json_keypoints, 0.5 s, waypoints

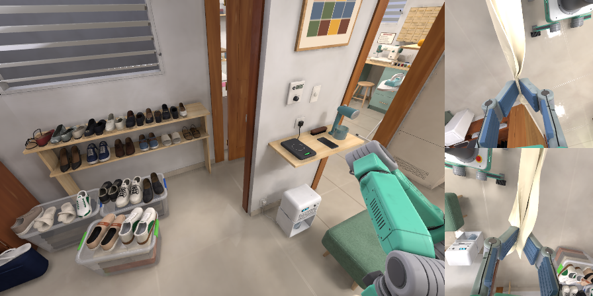R 420 -190 443, 0 0 -100, 100 0 0, 4. L 420 188 442, -1 0 -100, -100 0 1, 4. Base. Camera 763 -130 1030, -14 -80 -58, -98 19 -3
{"right": {"points": [420.2, -190.1, 562.9, 408.6, -190.0, 442.9, 432.4, -190.0, 442.9]}, "left": {"points": [421.2, 187.3, 562.4, 408.1, 187.9, 442.5, 432.4, 187.8, 442.3]}, "base": [0.0, 0.0, 0.000]}

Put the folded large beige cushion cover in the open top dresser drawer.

{"right": {"points": [418.7, -190.0, 563.4, 409.2, -190.0, 443.4, 429.2, -190.1, 443.5]}, "left": {"points": [419.7, 187.4, 562.9, 408.4, 188.0, 443.0, 429.5, 187.9, 442.9]}, "base": [18.2, 0.1, -0.005]}
